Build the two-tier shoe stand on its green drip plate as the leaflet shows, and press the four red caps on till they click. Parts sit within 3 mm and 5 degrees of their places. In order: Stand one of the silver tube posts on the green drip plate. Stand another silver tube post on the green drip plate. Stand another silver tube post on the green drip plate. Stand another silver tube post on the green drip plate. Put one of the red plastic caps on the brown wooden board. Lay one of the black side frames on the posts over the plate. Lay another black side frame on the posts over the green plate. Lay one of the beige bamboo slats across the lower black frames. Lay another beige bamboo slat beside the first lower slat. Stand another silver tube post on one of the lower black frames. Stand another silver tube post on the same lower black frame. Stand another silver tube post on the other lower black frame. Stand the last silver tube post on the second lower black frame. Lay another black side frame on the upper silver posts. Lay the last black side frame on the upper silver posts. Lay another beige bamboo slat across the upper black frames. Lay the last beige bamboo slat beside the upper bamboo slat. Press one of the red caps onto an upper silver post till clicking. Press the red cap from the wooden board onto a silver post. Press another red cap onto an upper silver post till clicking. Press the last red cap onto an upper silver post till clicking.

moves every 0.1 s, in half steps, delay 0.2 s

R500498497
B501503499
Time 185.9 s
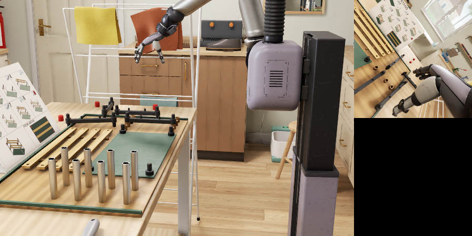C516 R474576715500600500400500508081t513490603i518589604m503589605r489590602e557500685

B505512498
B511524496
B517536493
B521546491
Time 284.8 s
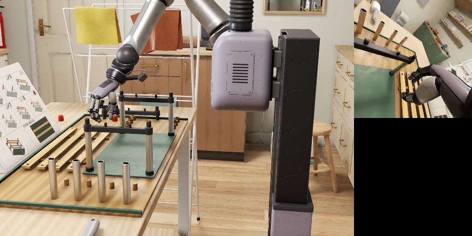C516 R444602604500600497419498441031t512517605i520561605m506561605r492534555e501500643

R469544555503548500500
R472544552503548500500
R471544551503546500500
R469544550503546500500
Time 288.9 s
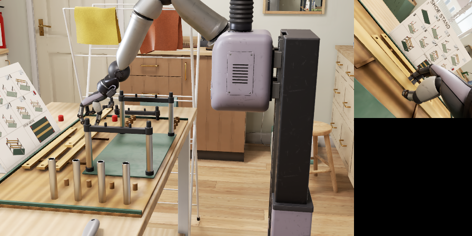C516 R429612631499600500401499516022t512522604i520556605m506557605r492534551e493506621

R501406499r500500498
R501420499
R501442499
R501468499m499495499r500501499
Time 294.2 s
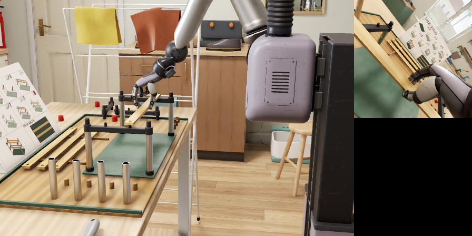C516 R474597624497600501401497517022t512522605i519556605m505556605r492536547e536491612

R500510497
hold
hold
hold
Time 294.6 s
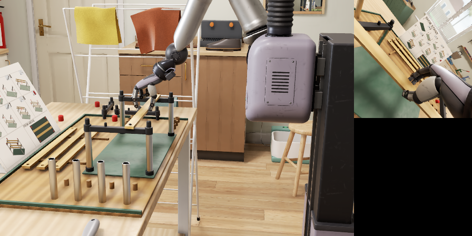C516 R474599624497600501401497517022t512522605i519556605m505556605r492536547e534491612

Rt501506499i500498500m500498499
R501498499t500499500i500499500m500499500
Rt500498500i500501500m500501500
R500492497t500497500i500503500m500503500
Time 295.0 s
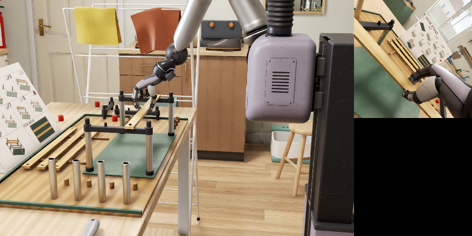C516 R474599624497600501401497517022t512521605i519556605m505557605r492536547e534491612

R499474499t500497500i500504500m500504500
R489456499t500497500
R459454505m500502500r500499503
R423470511t501499500r500499504
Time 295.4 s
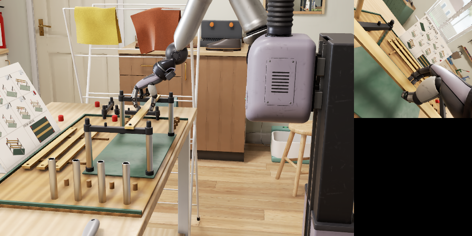C516 R474598624497600501401497517028t512518605i519559605m505559605r492536547e535491612

R395502515501500499500i501501500m500501500r500500505
R380530517500500497500r500499505
R382556516r500499504
R390568516r500499503
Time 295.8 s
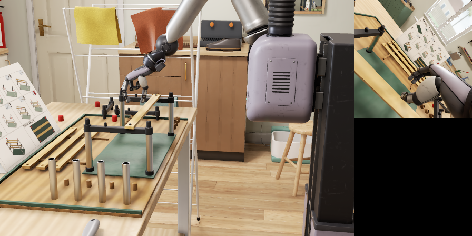C516 R462593626498600501401497517032t512517605i520561605m505561605r492535552e530494614

R396576516
R397578515500500500500
R395580515
R396580514
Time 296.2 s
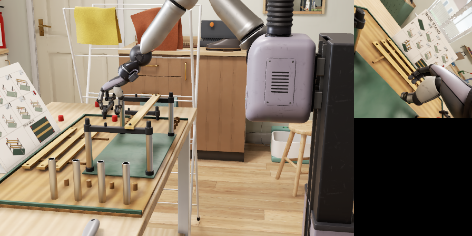C516 R445603629499600501401499517032t512517605i520561605m505562605r492534555e518504617

R400580515
R409576513
R433568510501500501500
R460556507
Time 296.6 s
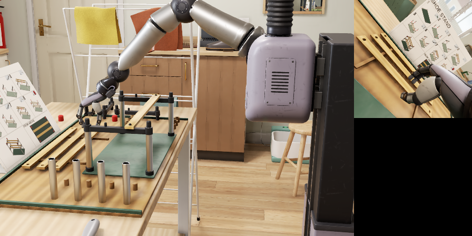C516 R427616631500600500401500517032t512517605i520561605m505562605r492534555e506523620

R483536502
hold
hold
hold
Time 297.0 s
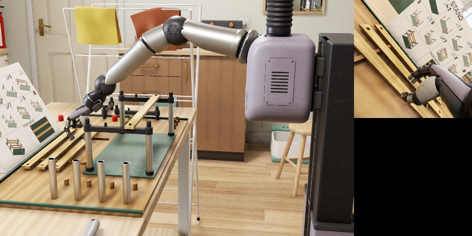C516 R418627633500600501401500517032t512517605i520561605m505562605r492534555e500539621

hold
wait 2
R503510497499498499500
R504524496
R504534496
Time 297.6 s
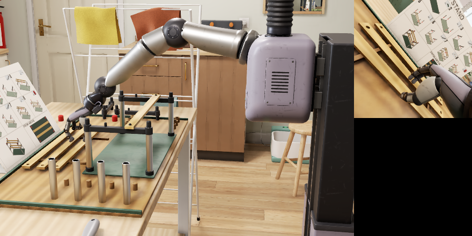C516 R418627633499600501401499517032t512517605i520561605m505562605r492534555e500540621

R503532497
R502520496
R502508496
hold
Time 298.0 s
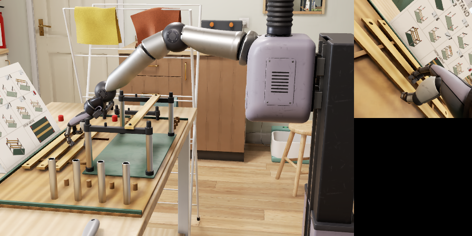C516 R418632633500600500401500516032t512517605i520561605m505562605r492534555e500543622

hold
hold
Rt500505500i500496500m500496500
Rt500506500i500495500m500495500
Rt500506500i500495500m500495500
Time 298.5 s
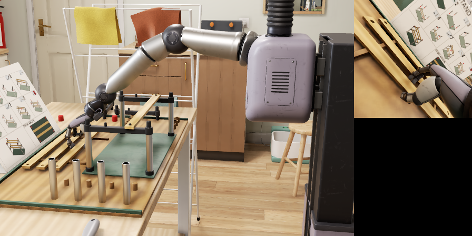C516 R418633633500600500401500516032t512517605i520561605m505561605r492534555e500544621

Rt500505500i500495500m500495500
R501496499t500503499i500499499m500499499
R501478499t501507498i499497499m500498499r500500499
R501456499t501511497i499496499m500496498r500500497
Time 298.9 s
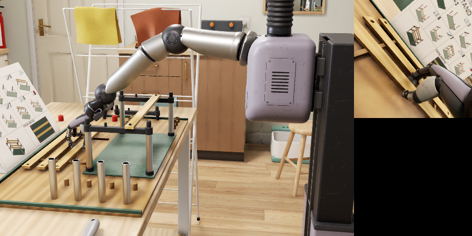C516 R418633633500600500401500516023t512521605i520557606m505557606r492534555e500544621

R501434499t501511497i499495499m500495498
R501426499m500494498r500500498
R501422499i499494498r500500498
R503420497i499494499r500500498
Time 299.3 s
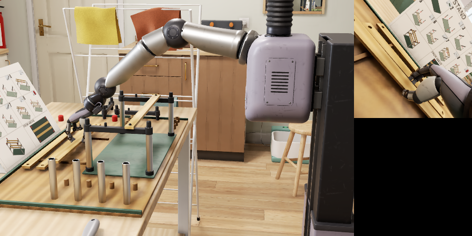C516 R418627633500600500401500516022t513523604i520557605m505557605r492534553e501540622

R510416496r500500498
R520408495
R539400492r500500498
R556394490
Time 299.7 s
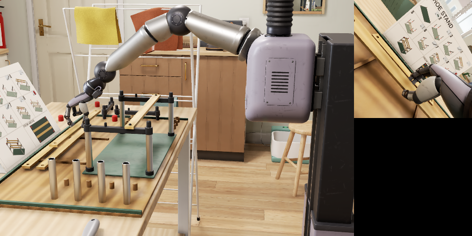C516 R419614633500600500401500516022t513522604i520557605m506556605r492534550e503530622

R574398486
R589408484r500501499
R604430481499500499500
R616452479
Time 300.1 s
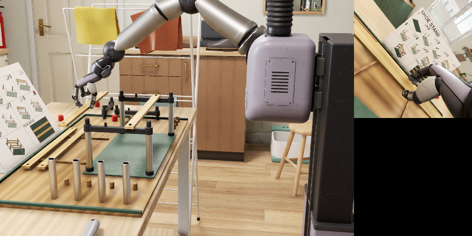C516 R428597632500600500401500516022t513522604i520556606m506556605r492534549e511514621

R621476479r500501499
R617494480
R590514483
R557526489
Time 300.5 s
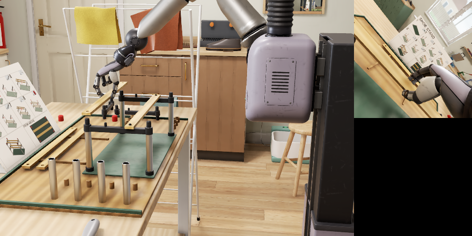C516 R449589628500600500401500516022t513522604i520556606m506556605r492536547e528497618

R526524493
hold
R503504497
hold
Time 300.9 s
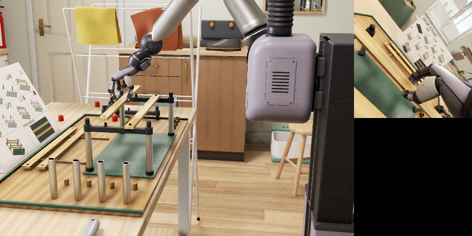C516 R456593627500600500401500516022t513522604i520556606m506556605r492536547e530495617

hold
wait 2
R500504497500498503500
R500512497497498506500
R501514499
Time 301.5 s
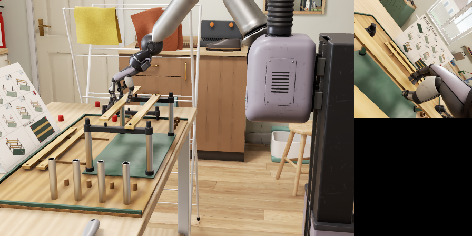C516 R456593627500600500401500516022t513522604i520556606m506556605r492536547e530495617

R501512499
R501512499
R500512497
R500510497
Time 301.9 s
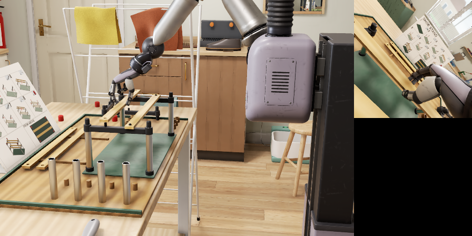C516 R456595627498600498401498515022t513522604i520556606m506556605r492536547e529496619

hold
hold
hold
hold
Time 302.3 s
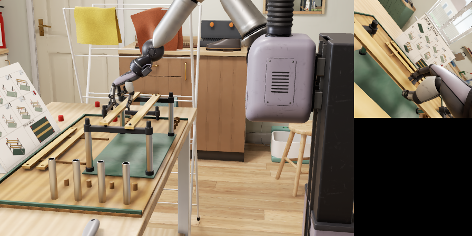C516 R456597627498600498401498515022t513522604i520556606m506556605r492536547e528497619

hold
Rt500510498i500495499
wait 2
R501504499
R501508499
R501510499
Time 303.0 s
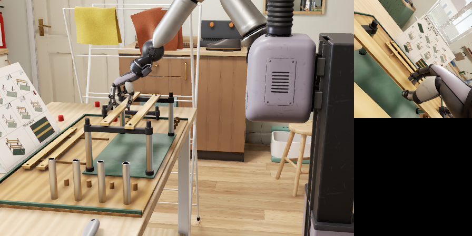C516 R456597627498600498401498515022t512522605i520556606m506556605r492536547e528497619

R500508497
hold
hold
hold
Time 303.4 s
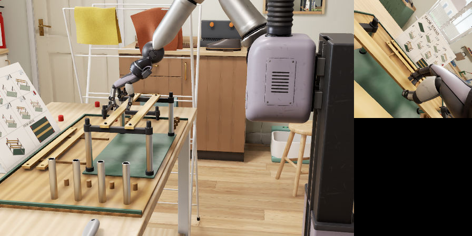C516 R456599627498600498401498515022t512522605i520556606m506556605r492536547e527498619

Rt500505499i500497499m500498499
R501498499t501500500i500499500m500499500
R501496499t500499500i500502500m500502500
R502492496t500498500i500503500m500503500
R500472494500498500500t500496500i500504500m500504500
R496452484500496500500t500496500i500505500m500504500r500499502
R482448454500490500500i500503500r500499504
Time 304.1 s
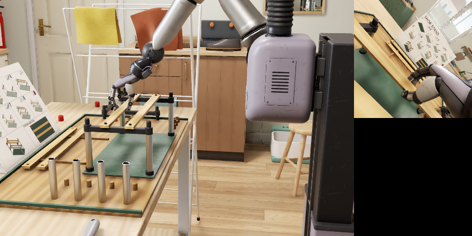C516 R456598627498600498401498515027t513520605i520559606m506559605r492536547e527498619

R468456418500484500500r500499505
R454474387501478499500r500499505
R447484373503476500500r500499504
R445492369503476500500
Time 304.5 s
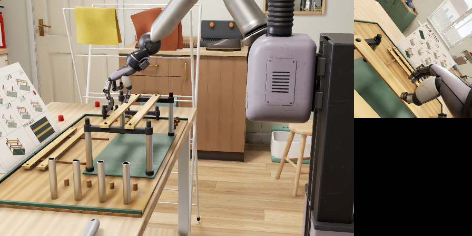C516 R453591619498600498400498509033t513516605i520562606m506562605r492534552e530495617

R447494367500476500500
R447494367500474500500r500500501
R447494367500474500500
R448498369500474500500
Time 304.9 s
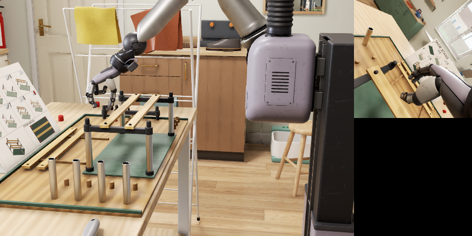C516 R444589597499600499400499495033t513516605i520562606m506562605r492534555e524497606

R447506370500474500500
R448520372500474500500
R448532374500476500500
R451542375500476500500
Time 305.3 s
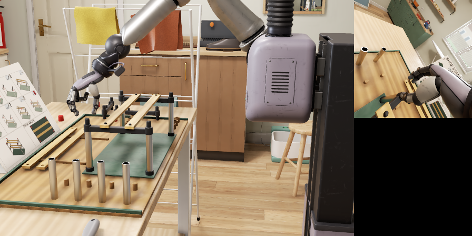C516 R433590573500600500403500478034t513516605i520562606m506562605r492534555e515504596

R449544376501476501500
R452544379501476501500e448596455
R454544387501478501500
R467546414500484500500
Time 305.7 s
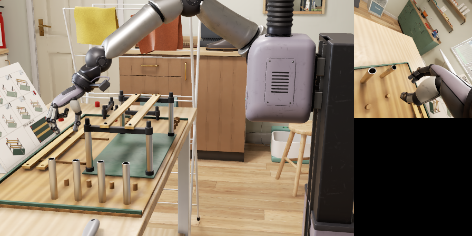C516 R425596554500600500406500466034t513516605i520562606m506562605r492534556e508514589

R480546445499490501500
R493532474
R498516491
hold
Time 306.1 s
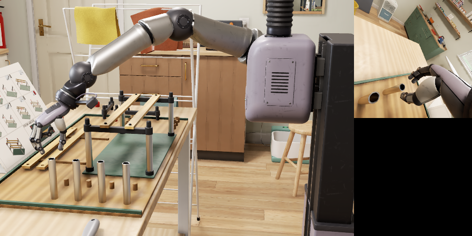C516 R419605540500600500410500457034t513516605i520562606m506562605r492534556e501531582

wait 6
R503498500
hold
hold
R501498501
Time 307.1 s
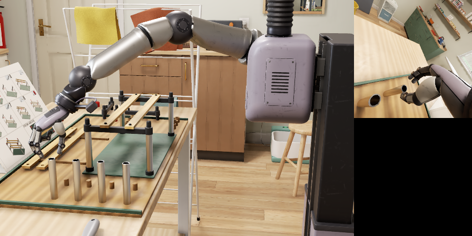C516 R419605540500600500410500457034t513516605i520562606m506562605r492534556e501532582

hold
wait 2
R503514500
R504528499
R504540499
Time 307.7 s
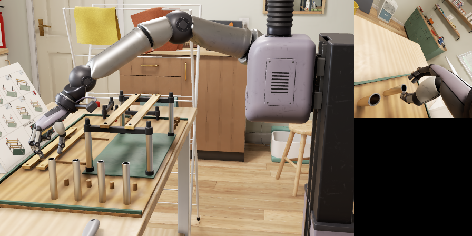C516 R419605540500600500410500457034t513516605i520562606m506562605r492534556e501532582

R503540500
R503528500
hold
hold
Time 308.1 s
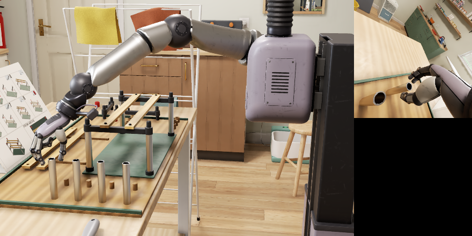C516 R420611540500600500410500457034t513516605i520562606m506562605r492534556e500535582

hold
Rt500505500i500494500m500496500
Rt500506500m500495500
Ri500493500m500495500
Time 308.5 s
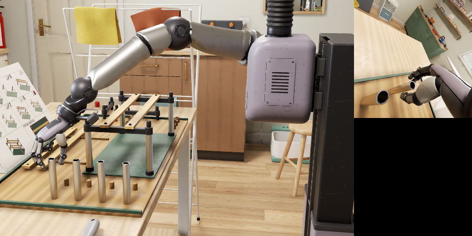C516 R420613540500600500410500457031t513517605i520561606m506561605r492534556e500536582

Rt500505500i500493500m500495500
Rt500505500i500493500m500495500
Rt500505500i499493500m500495500
Rt500505500i499493500m500495500
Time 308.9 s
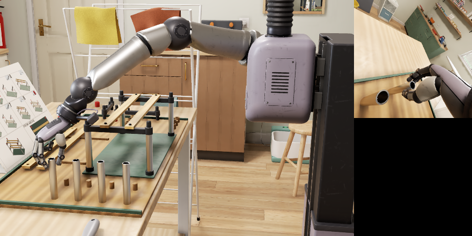C516 R420613540500600500410500457018t513523605i520553606m506555605r492534556e500536582

Rt500500499i500498499m500495500
R501494499t500503499i500496499m500499500
R501474499t501509498i499495498m499499499r500500499
R501450499t501514497i499493498m499497498r500500497
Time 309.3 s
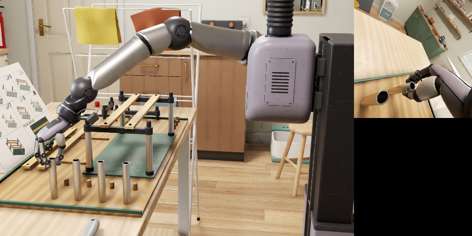C516 R420613540500600500410500457014t512524605i521549606m506551606r492534556e500536582

R503428503t501511497i499494498m500497498
R505416509r500500497
R510408532501498499500i498493498
R514404560t502509498r500500498
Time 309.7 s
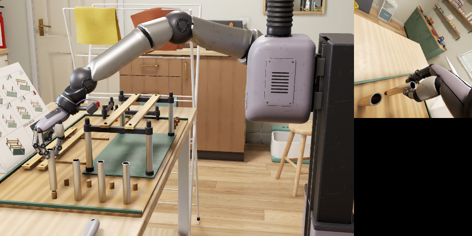C516 R420605540500600500410500457011t512526605i521549606m505551605r492534553e501532582

R520404587
R526406603500500500500t502510498m499496499r500500498
R528406607t503511497r500500498
R529408609t503512496i498493497m500496498
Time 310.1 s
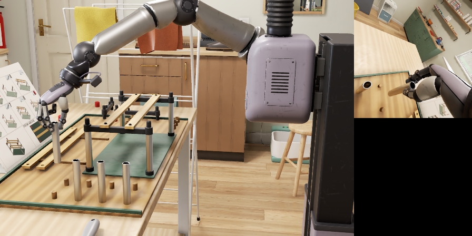C516 R422589551500600501410500457011t512526605i521548606m506551605r492534551e504520589

R529412612t503513496i498492497m500495498r500501498
R527420616t502512496
R530434625
R531448629r500501499
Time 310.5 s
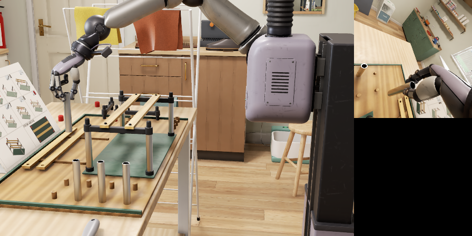C516 R426574570500600500410500457011t513526605i521549606m505551605r492534548e512508604

R533466635
R533480637
R533490640
R532494639
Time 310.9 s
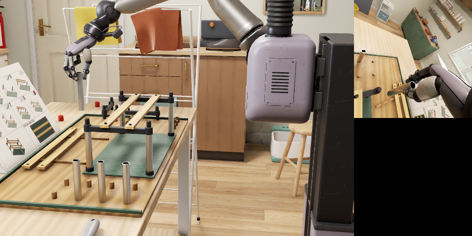C516 R432566595500600500410500457011t513526604i521549606m505551605r492535547e522503623

R532496639
R533494637
R533494637
R533494637
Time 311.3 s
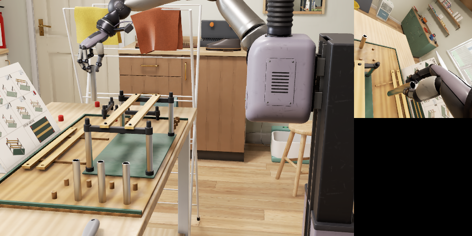C516 R437565616500600500410500457011t513526604i521549606m505551605r492535547e528505634

R533494637
R533494640e531542558
R533494640
R532496639
